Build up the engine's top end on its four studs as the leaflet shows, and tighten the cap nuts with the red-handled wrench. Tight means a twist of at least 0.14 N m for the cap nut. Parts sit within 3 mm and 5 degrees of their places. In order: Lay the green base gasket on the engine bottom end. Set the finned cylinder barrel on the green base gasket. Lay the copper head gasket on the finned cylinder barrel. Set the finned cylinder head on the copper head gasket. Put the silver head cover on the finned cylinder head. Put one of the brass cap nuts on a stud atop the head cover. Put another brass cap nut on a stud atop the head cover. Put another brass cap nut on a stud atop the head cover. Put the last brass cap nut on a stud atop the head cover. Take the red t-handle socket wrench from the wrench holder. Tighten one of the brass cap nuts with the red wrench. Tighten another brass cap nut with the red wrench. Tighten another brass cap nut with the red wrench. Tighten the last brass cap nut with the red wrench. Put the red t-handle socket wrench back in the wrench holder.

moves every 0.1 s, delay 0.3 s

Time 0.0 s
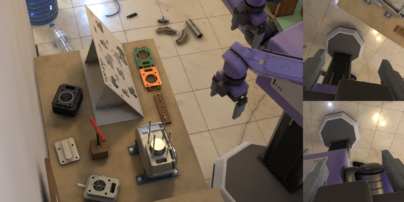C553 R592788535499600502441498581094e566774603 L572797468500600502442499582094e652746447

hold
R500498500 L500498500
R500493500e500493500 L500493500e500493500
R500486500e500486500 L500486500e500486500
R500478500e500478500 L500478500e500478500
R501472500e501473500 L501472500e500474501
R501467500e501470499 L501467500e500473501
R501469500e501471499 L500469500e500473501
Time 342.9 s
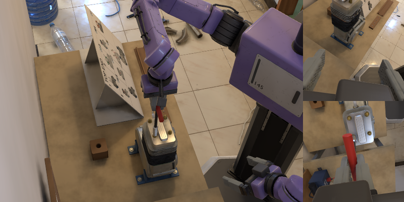C553 R519787457502600501591498542013e507745540 L576808417448560561576500565094e690765379

R501499498500435499500
R501499498500436499500
R501500498500436499500e500499499
R501500498500437499500
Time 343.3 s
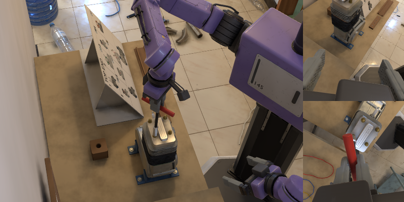C553 R518787458501600502536498593013e508744539 L576808417448560561576500565094e690765379

R501500499500445499500
R501499499500456500500
R502500499500473500500
R502500499
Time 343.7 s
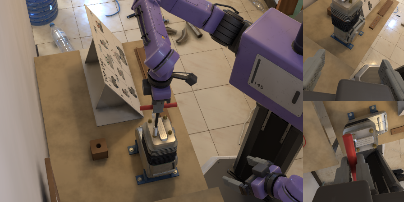C553 R518787457500600503466497594013e508743539 L576808417448560561576500565094e690765379

R501501499500496500500
R500502500
R500503500
R499504500
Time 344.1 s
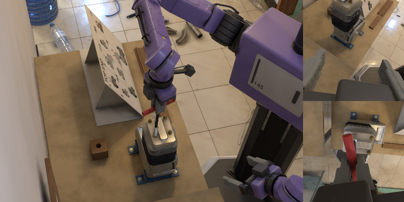C553 R518787457499600503445497583013e509742538 L576808417448560561576500565094e690765379

hold
hold
R500500500
hold
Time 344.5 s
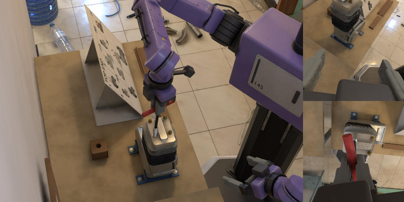C553 R518788457500600503444498583013e508743538 L576808417448560561576500565094e690765379

hold
hold
hold
R499500500
R499500500500499501500
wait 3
R500500500499511501504
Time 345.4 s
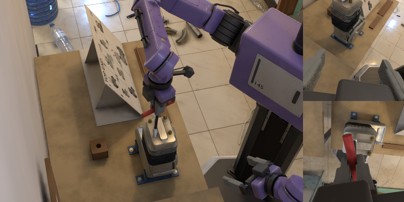C553 R518789457500600503444497583013e508743538 L576808417448560561576500565094e690765379

R499499501499524501500
R499500501499541501500
R499500501499554500500
R499500502500561500500
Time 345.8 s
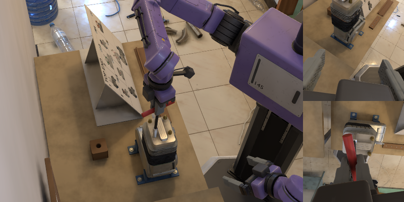C553 R518789457499600503453497588013e508743539 L576808417448560561576500565094e690765379

R500500502500564500500
R500499502500565500500e498507500
R501499502500566500500
R501499502500566500500
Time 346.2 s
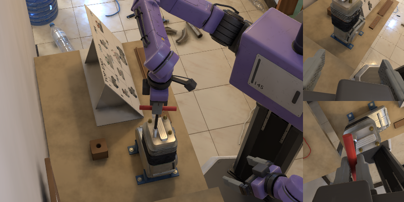C553 R518789457501600502517498599013e508744539 L576808417448560561576500565094e690765379

R502499502500565500500
R502499502500565499500
R502498502500565499500
R502498501500566499500
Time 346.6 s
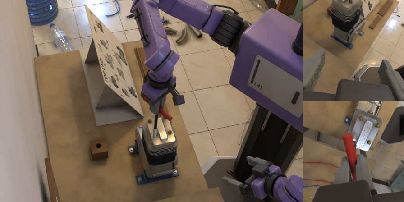C553 R518789457502600501580498559013e507746539 L576808417448560561576500565094e690765379

R502499501500566500500
R503499501500566500500
R503499501500565500500
R503499501501565499500e497506497
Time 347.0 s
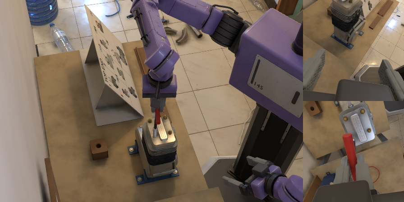C553 R519788457502600499599498487013e507747539 L576808417448560561576500565094e690765379

R503499500501565499500
R503500500501566499500
R503500500501566499500
R502500500500566499500
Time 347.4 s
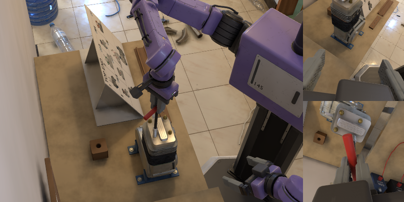C553 R518788456500600497563498422013e506749539 L576808417448560561576500565094e690765379

R502500499500565499500
R501500498500565499500
R500499498500565499500
R500499498500566499500
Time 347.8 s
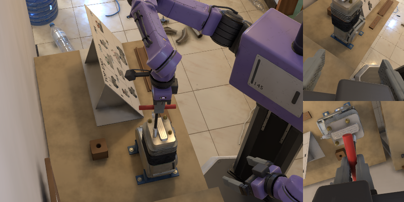C553 R518788456498600498491498400013e505750538 L576808417448560561576500565094e690765379

R500500498500566499500
R500500498500565499500e497509497
R500500499500563499500
R500499499500555500500
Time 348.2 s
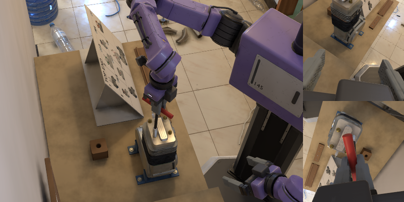C553 R517788456497600500425498434013e505751537 L576808417448560561576500565094e690765379

R500499500500544500500
R500498500
R500496500500508500500
R500493500
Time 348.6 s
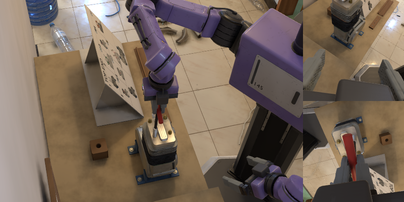C553 R517789456498600501400498495013e504754536 L576808417448560561576500565094e690765379

R500492500
R500494500
hold
hold
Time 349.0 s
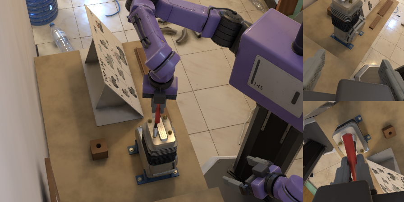C553 R517787456498600501400498502013e504753536 L576808417448560561576500565094e690765379

R500499501
hold
hold
hold
R501500500500489500500
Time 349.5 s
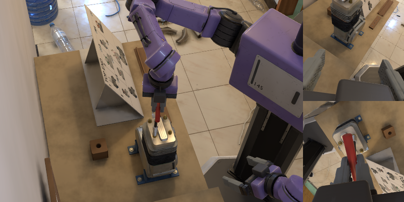C553 R517786457498600501400498502013e504753536 L576808417448560561576500565094e690765379

R502500500500476500500
R502500501500459500500
R502499501500446500500
R502499501500438500500
R502499501500435500500
